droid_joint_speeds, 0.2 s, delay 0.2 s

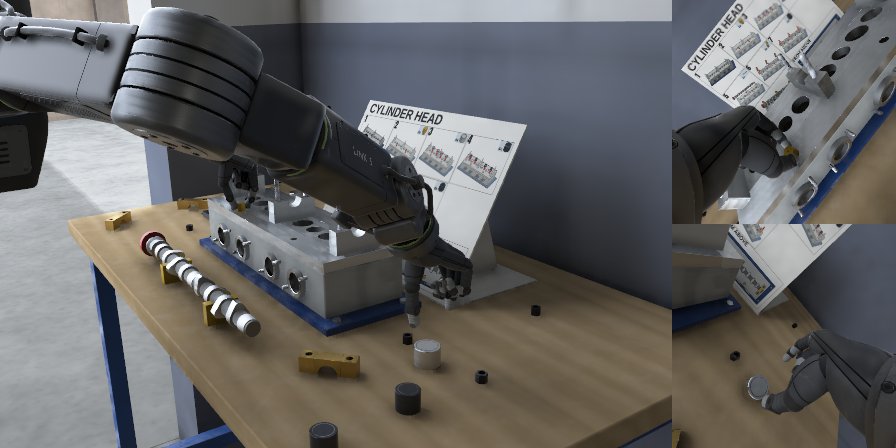R joints 92 75 -121 101 62 -28 34, 510 -379 74, 0 0 -100, 98 18 0, 36, tips 13 6 105, 13 73 105, 5 37 62, -8 34 56, -18 33 50. L joints 69 49 -89 125 36 -70 69, 466 111 114, 0 0 -100, -97 25 0, 4, tips 15 -27 104, 14 -49 105, 5 -37 53, -9 -36 47, -18 -35 43. Torso joints 782. Base. Camera 4 -1003 442, 49 82 -30, 85 -52 -3

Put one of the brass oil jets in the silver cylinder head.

[0.00, 0.00, 0.00, 0.00, 0.00, 0.00, -0.01, 0.55, 0.000, 0.000, 0.000, 0.000, 0.000, 0.000, 0.000, 0.000, 0.000, 0.000, 0.000, 0.000, 0.000, 0.000, 0.000, 0.01, 0.00, 0.00, 0.00, 0.01, -0.01, 0.00, 0.89, 0.001, 0.011, 0.001, 0.000, -0.013, 0.001, 0.000, 0.000, 0.000, 0.000, 0.000, 0.000, 0.000, 0.000, 0.000, 0.000, 0.000, 0.000, 0.00]
